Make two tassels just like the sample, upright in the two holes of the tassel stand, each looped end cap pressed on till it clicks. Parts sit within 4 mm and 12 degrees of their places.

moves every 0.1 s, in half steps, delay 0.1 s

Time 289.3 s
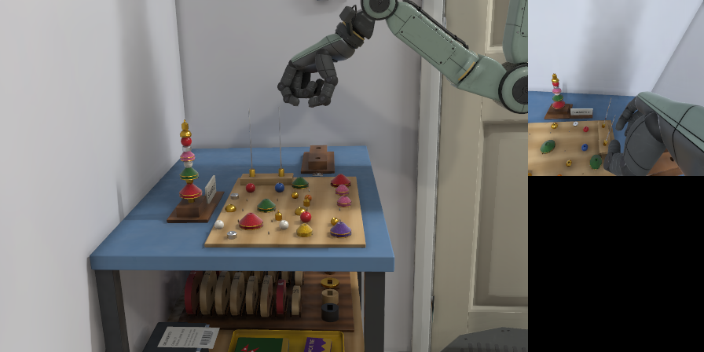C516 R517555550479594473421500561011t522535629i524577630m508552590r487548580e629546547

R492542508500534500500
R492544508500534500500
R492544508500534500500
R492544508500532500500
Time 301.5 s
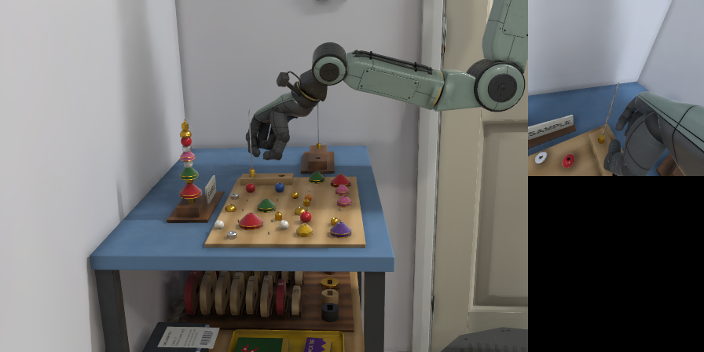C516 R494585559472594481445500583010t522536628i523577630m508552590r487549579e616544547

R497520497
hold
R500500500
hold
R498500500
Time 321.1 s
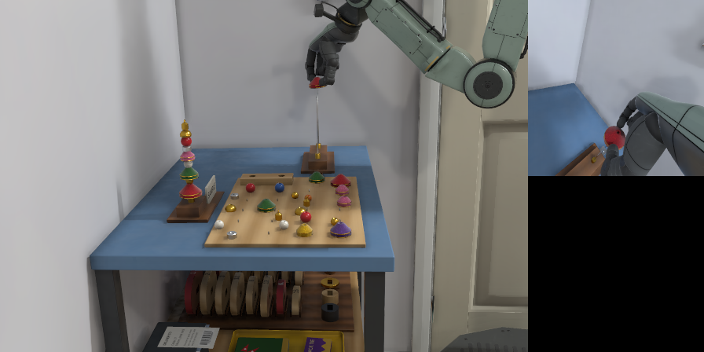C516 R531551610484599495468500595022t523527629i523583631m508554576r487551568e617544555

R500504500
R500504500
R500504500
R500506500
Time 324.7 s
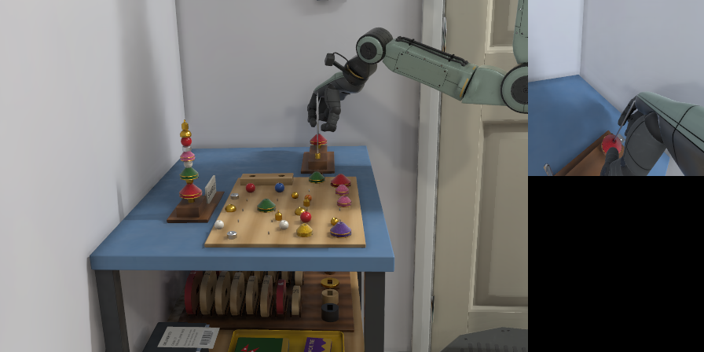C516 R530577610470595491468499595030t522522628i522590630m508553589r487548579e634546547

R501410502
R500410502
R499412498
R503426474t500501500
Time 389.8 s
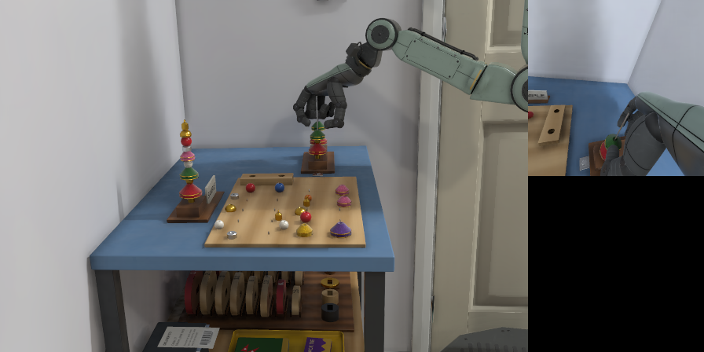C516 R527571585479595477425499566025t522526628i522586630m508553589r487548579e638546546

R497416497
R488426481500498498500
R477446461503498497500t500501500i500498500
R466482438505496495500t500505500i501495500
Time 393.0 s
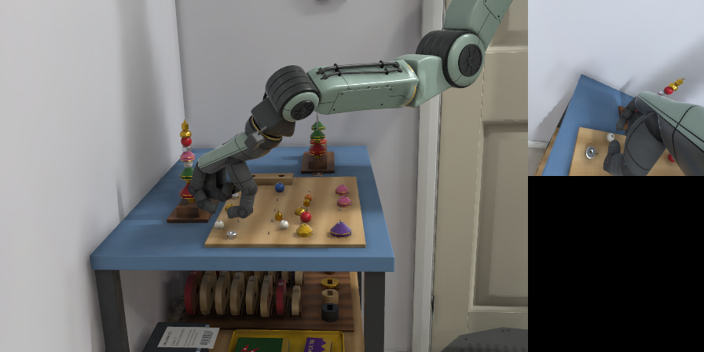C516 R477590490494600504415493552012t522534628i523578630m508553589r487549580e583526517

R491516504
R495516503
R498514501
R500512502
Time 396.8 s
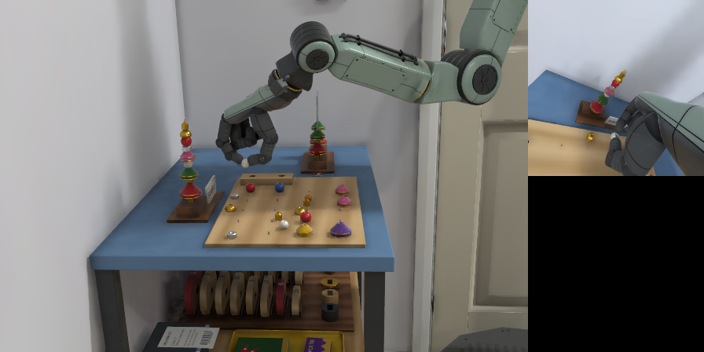C516 R487574517494600503415493552003t522540628i525569630m508554577r487552568e597537532

R540460593
R541462591
R541462591
R541464591
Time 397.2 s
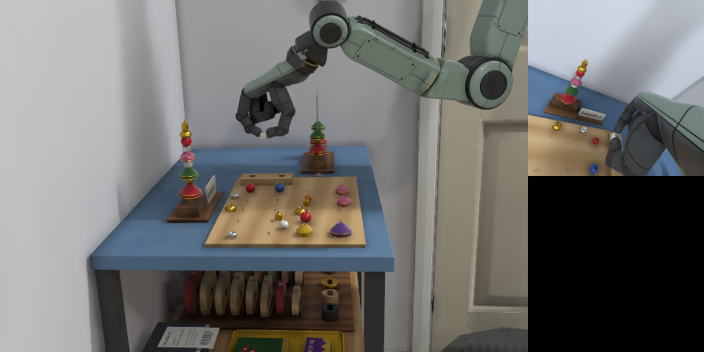C516 R497564539494600503415493551003t522540628i525569630m508554577r487552568e606541540

R541466591
R541464589
R544464588
R543466589
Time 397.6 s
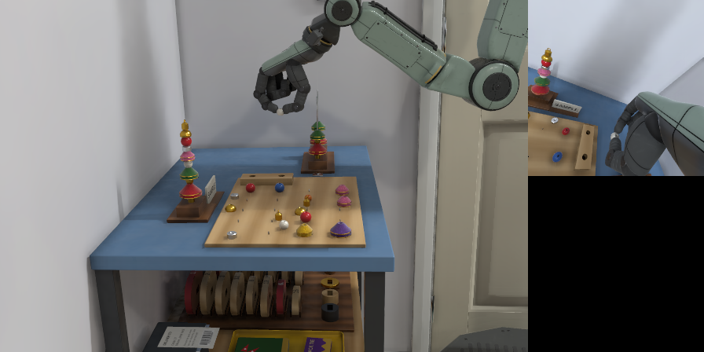C516 R505557557494600503415493551003t522540628i525569630m508554577r487552568e612543546

R543468591
R544474594
R544480596
R543486598
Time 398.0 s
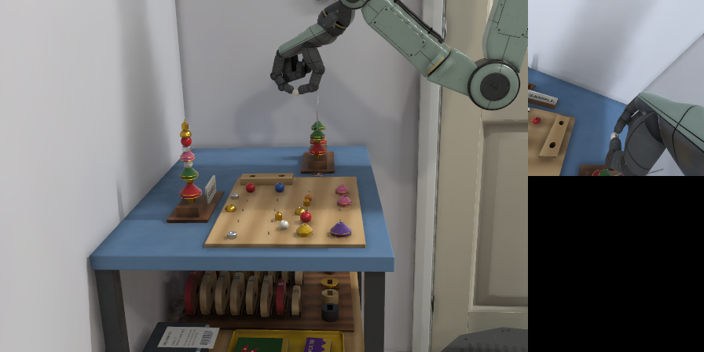C516 R515550577494600503414493551003t522540628i525569630m508554577r487552568e616544550

R543492598
R544496594
R540500585
R532504568
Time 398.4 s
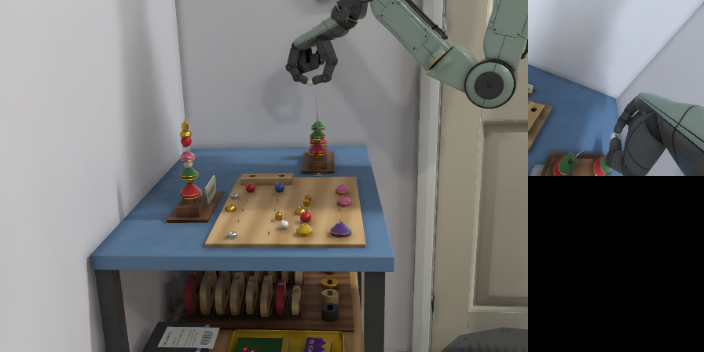C516 R526548601494600503414493551003t522540628i525569630m508554577r487552568e618544555

R524504552
R518502536
R514500526
hold
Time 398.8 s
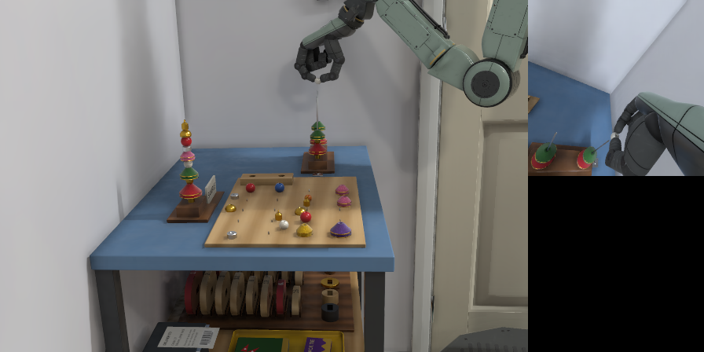C516 R531549611494600503415493551003t522540628i525569630m508554577r487552568e619544558

hold
R500500500
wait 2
R497502495
R496504493
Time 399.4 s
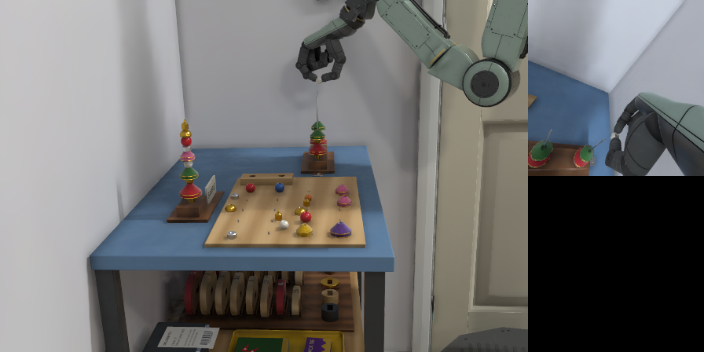C516 R532549613494600504415493552003t522540628i525569630m508554577r487552568e619544559

R496504493
R496504493
R497506495
R499506498
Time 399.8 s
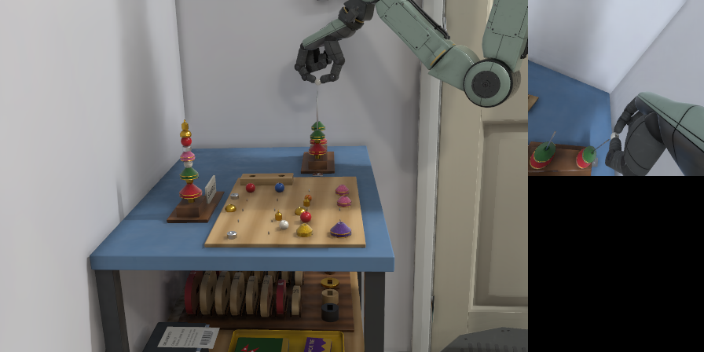C516 R531550611494600504415493552003t522540628i525569630m508554577r487552568e619544558

R499504498
R499504498
R500504500
R500504500
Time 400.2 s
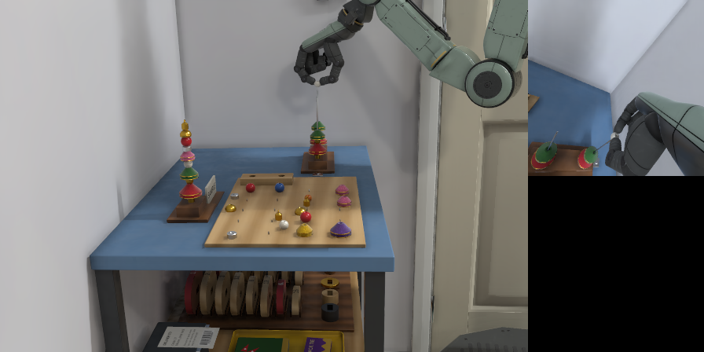C516 R530551611494600504415493552003t522540628i525569630m508554577r487552568e620544557

R500504500
hold
R500502500
R500504498
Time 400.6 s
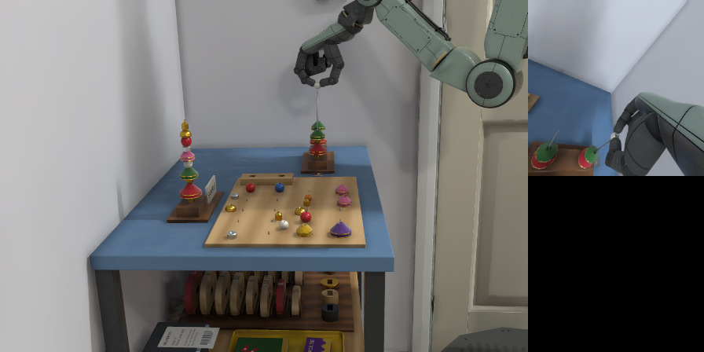C516 R530552611494600504415493552003t522540628i525569630m508554577r487552568e620544557

R500506498
R500506500
R500506500
R500506500
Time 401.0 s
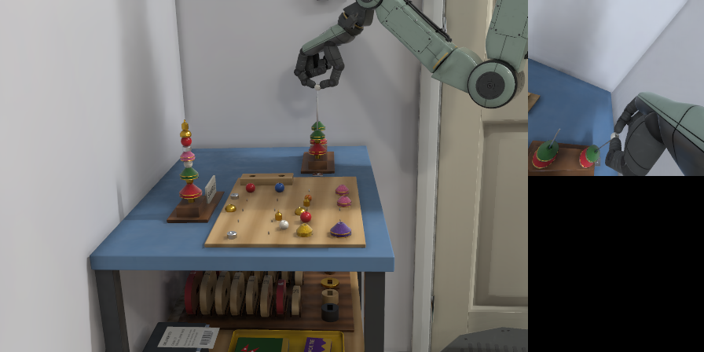C516 R530553610494600504415493552003t522540628i525569630m508554577r487552568e621544557

hold
hold
hold
R500512500
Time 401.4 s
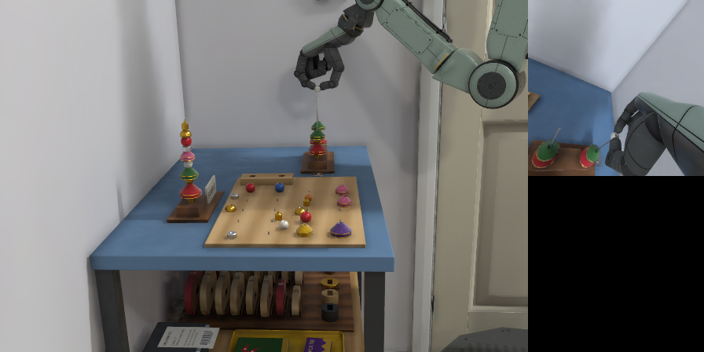C516 R530554610494600504415493552003t522540628i525569630m508554577r487552568e621544556

R500526500
R500544500
R500556500
R500558500
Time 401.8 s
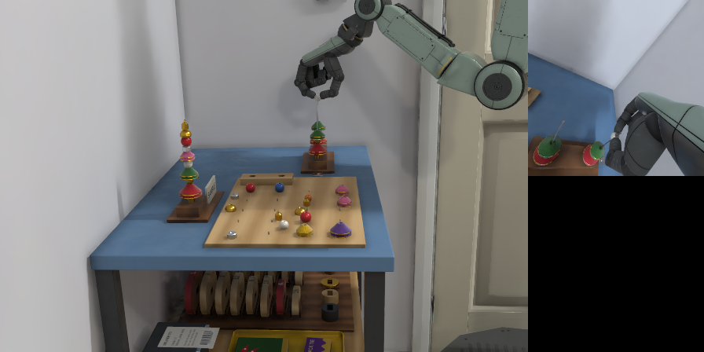C516 R530561610495600503415494552003t522540628i525569630m508554577r487552568e624545555

R502554500t501503499i500497499
R501540502t500501500i500499500
R500524500t500499500i500501500
R500510500
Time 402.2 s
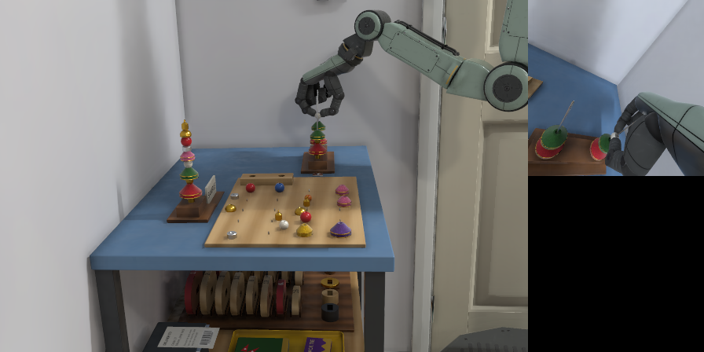C516 R530571611494600503415493552003t522540629i524569631m508554577r487552568e628545552

Rt500498500i500501500
R500500500t500496500i499506500m500499505r500498504
Rt500494500i499508500m500498508r500499506
Rt500496500m500498509r500499506
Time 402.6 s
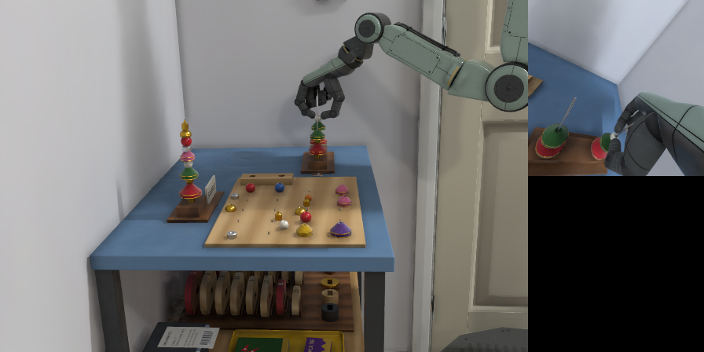C516 R530572611494600504415493552006t522538628i524572631m508553578r487551569e628545551

Rm499500507r500499506
R500496500m499501505r500498505
R500484500
R500466500r500499502
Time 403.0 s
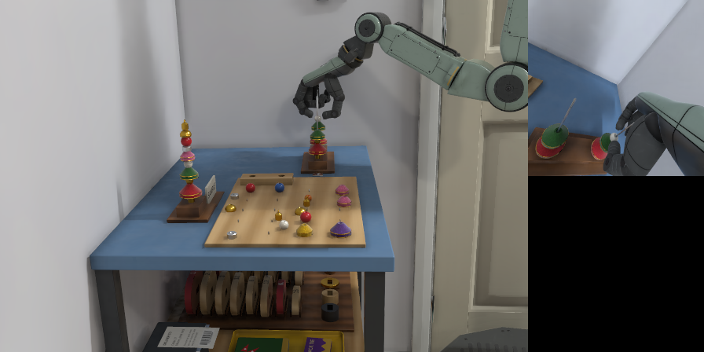C516 R530571611494600504415493552013t522534628i523578631m508552588r487549578e628545551

R500444500r500500501
R500426500
R499416498
R497416487
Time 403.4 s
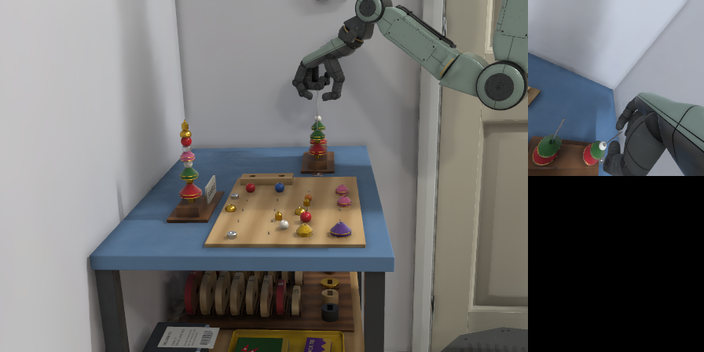C516 R530558611494600504415493552013t522534628i523578631m507553589r487548579e624545554

R491442454499496498500t500501500
R483472419499492498500
R482490402500490500500
R480498400500488500500
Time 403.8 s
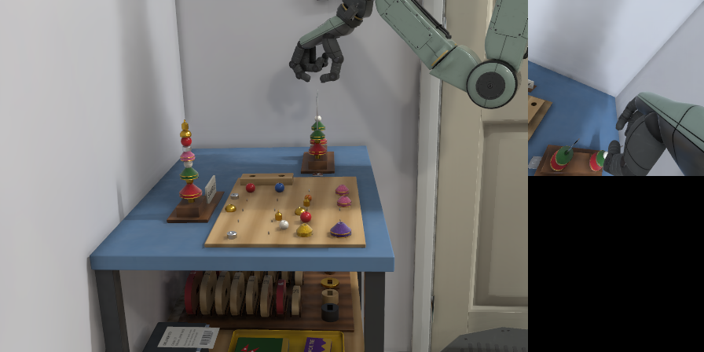C516 R528548601494600503413493549012t522534628i523578631m507553589r487548580e619544555

R480508400498488500500
R482516400498490500500
R480524400498490500500
R480530402498490501500
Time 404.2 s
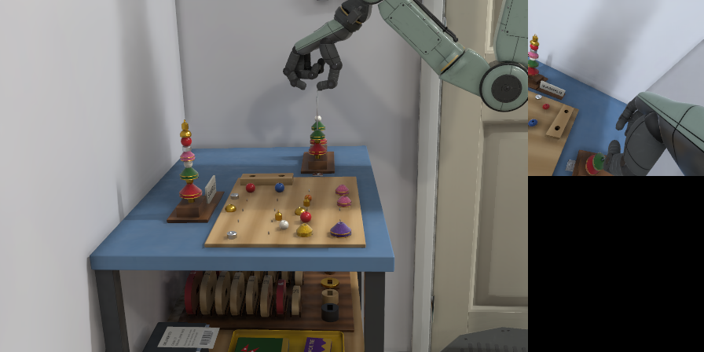C516 R524549579494600504410493542012t522534628i523578631m507553589r487548580e622545550

R479534404498490501500
R479536406498488500500
R479536406498488500500
R479534406500490502500
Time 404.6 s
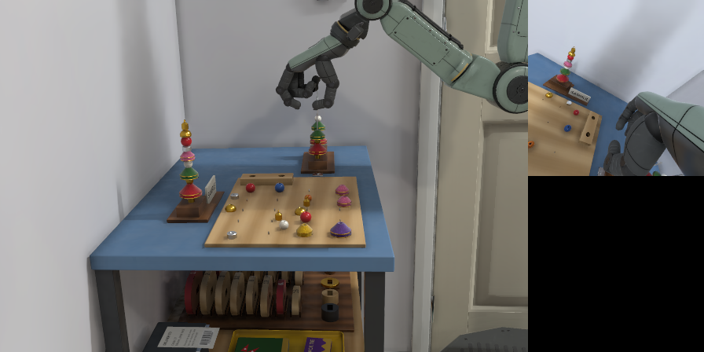C516 R519557555494600503406494534012t522534628i523578631m507553589r487548580e625545547

R479536404500490502500
R481538404498490501500
R483536407498490501500
R483534407498490500500
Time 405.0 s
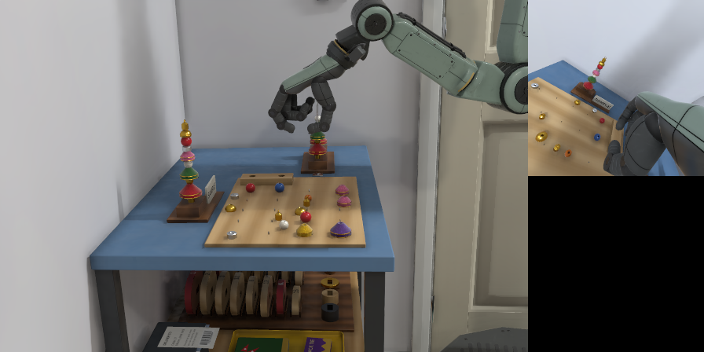C516 R515565534494600503404493527012t522534628i523578631m507553589r487548580e625545545

R481532406498490500500
R483534407498490501500
R481534406498490501500
R479534406498490500500
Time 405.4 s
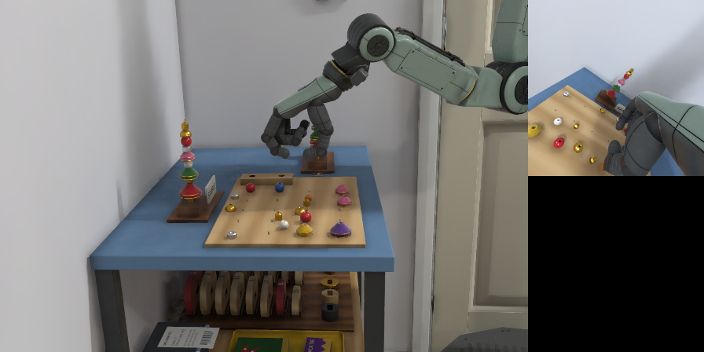C516 R511573513494600502402493520012t522534628i523578631m507553589r487548580e621545541

R479536406498490500500
R480536410498490501500
R485540428498492501500
R490544450498494501500
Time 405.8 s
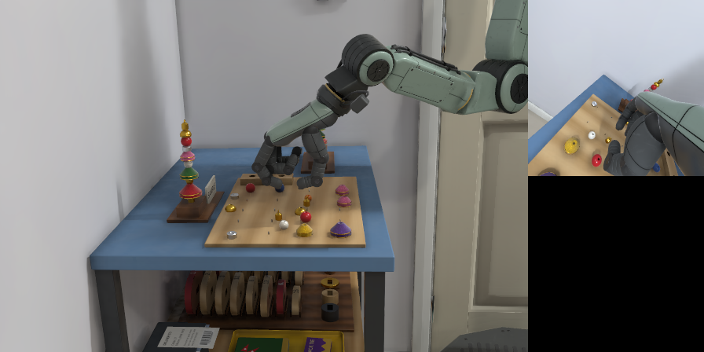C516 R506581492494600501401493513012t522535628i523578631m507553589r487548580e614543535

R494542476
R496534493
R498518501
R500506502500500500500
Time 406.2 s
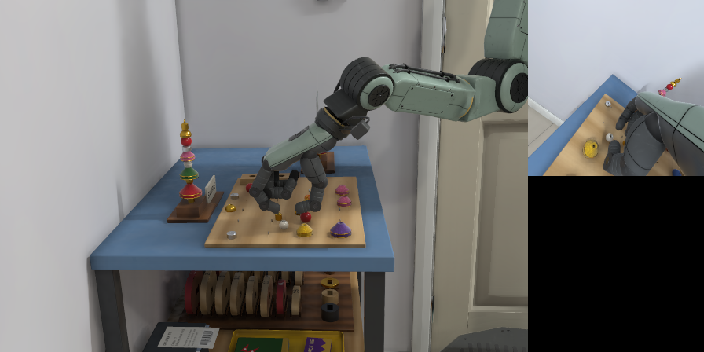C516 R505589487493600501401493511012t522534628i523578631m507553589r487548580e612542532

hold
hold
R494508500
R488516499
R490518499
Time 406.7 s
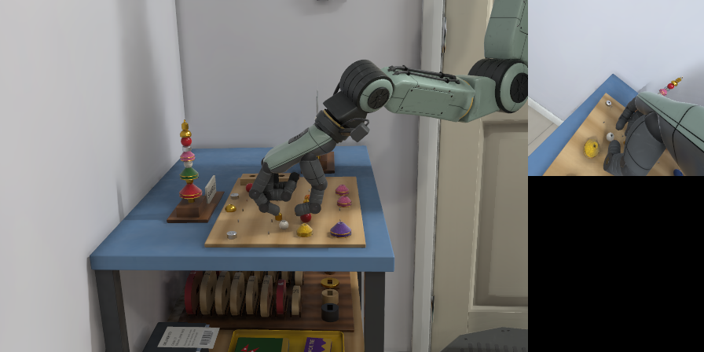C516 R505590487493600501401493511012t522534628i523578631m507553589r487548580e612542532

R494518499
R498514500
R500512500
hold
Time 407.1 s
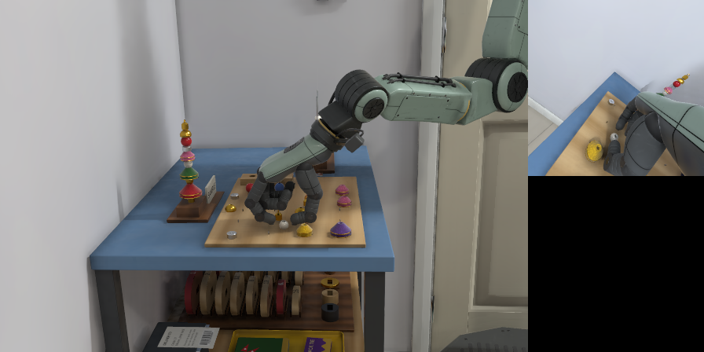C516 R503594487494600501401493511012t522534628i523578631m507553589r487548580e611542532

hold
hold
Rt500503500i500496500
Rt500504500i500495500
Rt500504500i500495500
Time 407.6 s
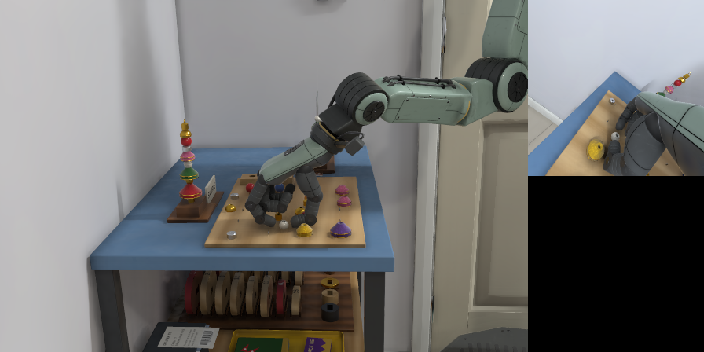C516 R503595487493600501401493511011t522535628i523578631m507553589r487548580e611542532

Ri501495500
Ri501495500
Rt500502500i501495500
Rt500502500i500495500
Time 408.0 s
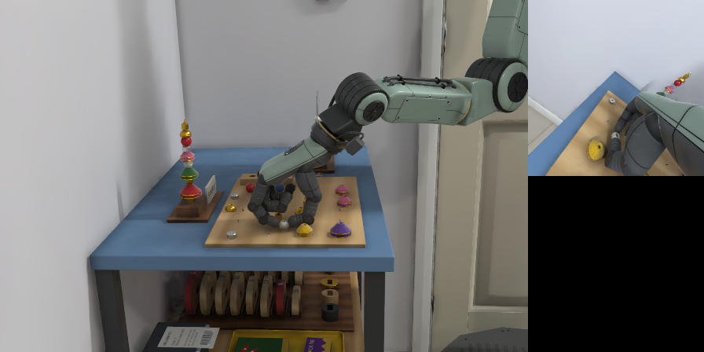C516 R503595487493600501401493511005t522539629i524572631m507553589r487548580e611542532

Rt500499500i500499499
Rt500501499i500497498m500500498r500500498
Rt501502498m501500496r500500496
Rt501505498i501496498
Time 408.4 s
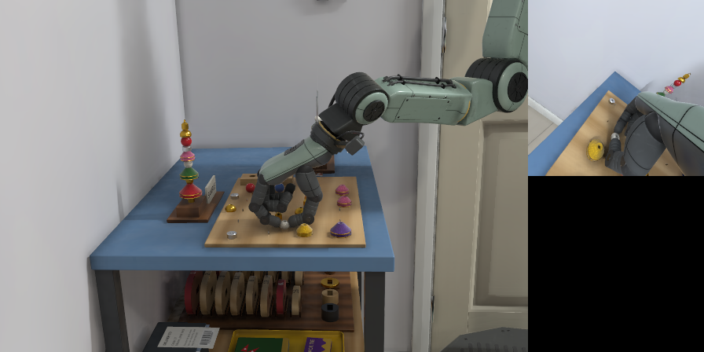C516 R503595487493600501401493511004t522539629i524569631m507553589r487548579e611542532

Rm500500496r500500496
R502496500m500500496r500500497
R502492500t500504499i500496499m500500496r500500497
R500482500t500502499i500498499m500500496r500501497
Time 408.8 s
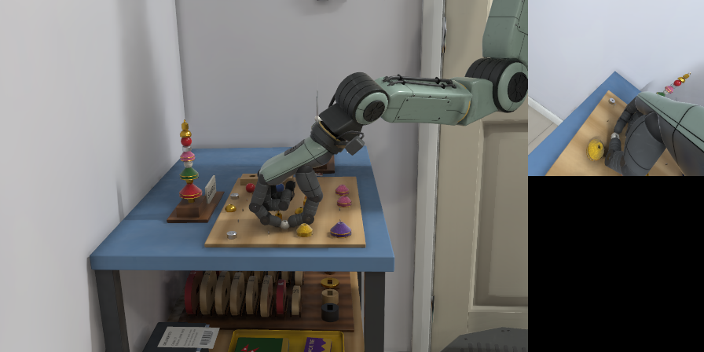C516 R503595487493600501401493511003t523539628i525569631m508553583r487549574e611542532

R500468498m500500498
R500460498m500500501r500501500
R500462500
R500474502
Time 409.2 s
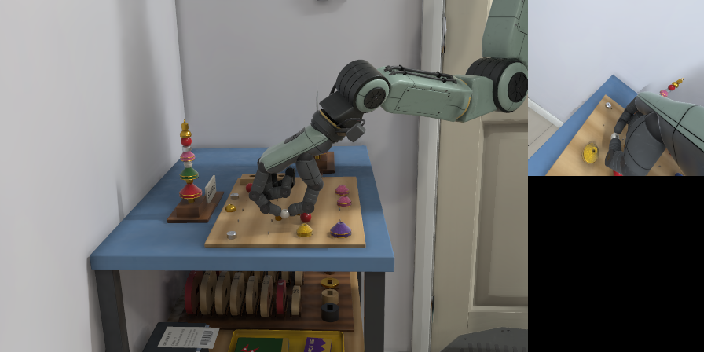C516 R503589487493600501401493511003t522539628i524569631m508553580r487549571e611542532

R500488502
R498496500
hold
hold
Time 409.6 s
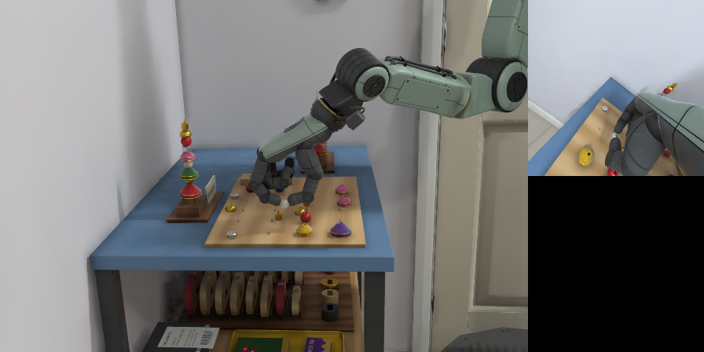C516 R503585487493600501401493511003t522539628i524569631m508553582r487550572e610542531

R503494513
R507488531
R512480557
R516472574
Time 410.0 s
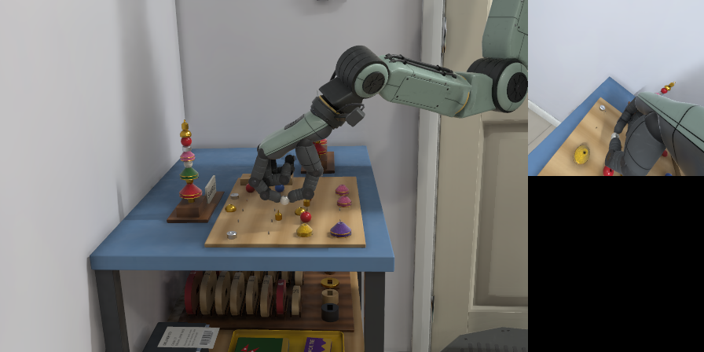C516 R504584490493600501401493511003t522539628i524569631m508553582r487550572e612542533

R519468585
R521468588
R520468590t500503499i501497499
R522468592t500504499i501496499m500500499
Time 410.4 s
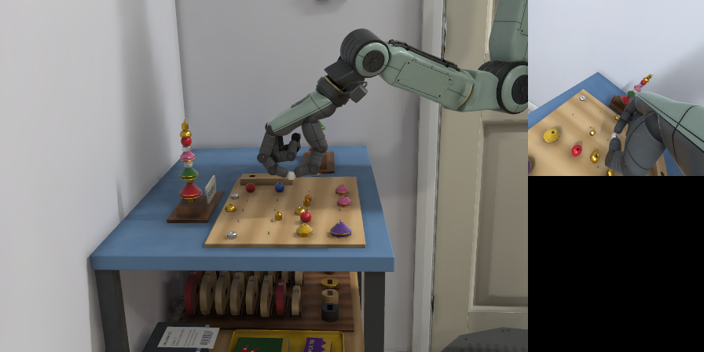C516 R508577508493600500401493511003t522539628i524569631m508553582r487550572e619544540

R521468594m500500498r500501499
R519466594t500505499i500495498m500501497r500501498
R522466592m500501497r500501497
R524466591
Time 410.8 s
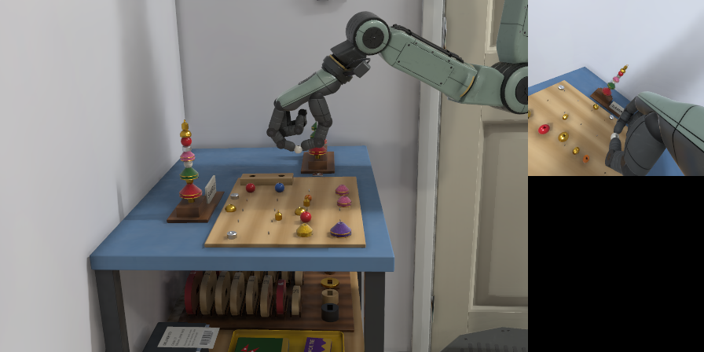C516 R513569528493600500401493511003t522539629i525569631m508553580r487551571e625545545

R524464591m500500498
R522462590
R520464590
R520464592
